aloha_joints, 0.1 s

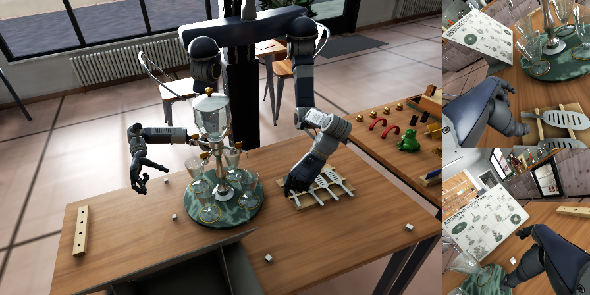R joints 51 17 41 92 62 -98 -1, 342 -507 120, 71 59 -37, 64 -77 0, 96, tips 15 -11 124, 24 104 125, 6 104 125, -10 40 66, -22 39 59. L joints -19 47 4 66 30 -92 -46, 539 -51 87, -9 -3 -100, -33 94 0, 50, tips 15 -4 125, 15 -94 126, 6 -44 74, -10 -41 66, -21 -39 60. Torso joints 481. Base. Camera 1089 -420 765, -78 18 -61, 30 95 -10
[-0.339, 0.812, 0.066, 1.149, 0.518, -1.607, -0.807, 0.52, 0.015, -0.004, 0.125, 0.015, -0.094, 0.126, 0.006, -0.044, 0.074, -0.010, -0.041, 0.066, -0.021, -0.039, 0.060, 0.885, 0.305, 0.719, 1.597, 1.090, -1.715, -0.019, 1.00, 0.015, -0.011, 0.124, 0.024, 0.104, 0.125, 0.006, 0.104, 0.125, -0.010, 0.040, 0.066, -0.022, 0.039, 0.059, 0.481, 0.000, 0.000, 0.000]

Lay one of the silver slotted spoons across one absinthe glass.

[-0.294, 0.825, 0.084, 1.081, 0.581, -1.694, -0.880, 0.37, 0.015, -0.016, 0.125, 0.015, -0.082, 0.126, 0.006, -0.043, 0.075, -0.010, -0.040, 0.065, -0.021, -0.039, 0.060, 0.885, 0.305, 0.719, 1.597, 1.090, -1.715, -0.020, 1.00, 0.015, -0.011, 0.123, 0.024, 0.104, 0.125, 0.006, 0.104, 0.125, -0.010, 0.040, 0.066, -0.022, 0.039, 0.059, 0.481, 0.000, 0.000, 0.000]
